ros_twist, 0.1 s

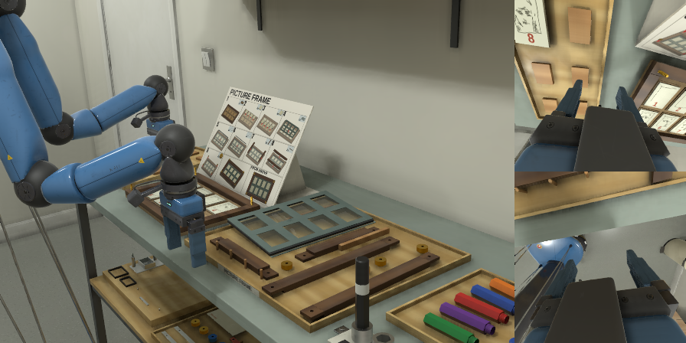R 442 -394 941, 0 0 -100, 36 -93 0, 94. L 452 364 917, 0 -1 -100, 41 -91 1, 64. Base. Camera 366 -1520 1470, 19 93 -31, 97 -22 -5

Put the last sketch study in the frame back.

right_twist: {linear: {x: 0.000, y: 0.000, z: 0.000}, angular: {x: 0.00, y: 0.00, z: 0.00}}
right_gripper: {position: 0.094}
left_twist: {linear: {x: 0.033, y: 0.197, z: 0.009}, angular: {x: -0.02, y: 0.01, z: 0.03}}
left_gripper: {position: 0.064}
cmd_vel: {linear: {x: 0.000, y: 0.000}, angular: {z: 0.00}}
